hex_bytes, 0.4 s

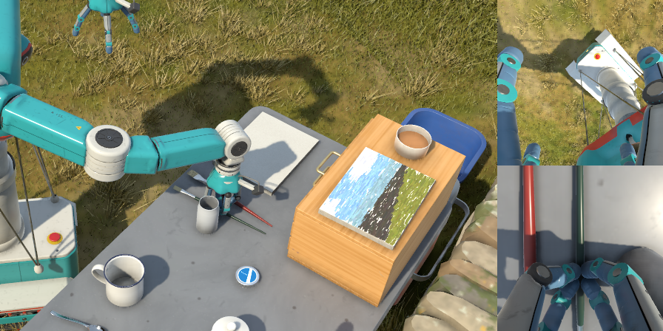R 79 1507 1334, -5 99 -9, -96 -7 -26, 6, tips 0 -8 122, 10 0 123, 0 11 123, -10 0 123. L -228 1242 1651, 0 100 0, 21 0 -98, 126, tips 0 73 123, 73 0 123, 0 -73 123, -73 0 123. Camera 1521, 7 71 70, 100 -10 0

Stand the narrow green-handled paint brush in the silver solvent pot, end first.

81D8135DF838837825FFF8008367DD7BF8007CE8007CB7CF8418007CF800800800800800800000800800800800800800800800800800800800
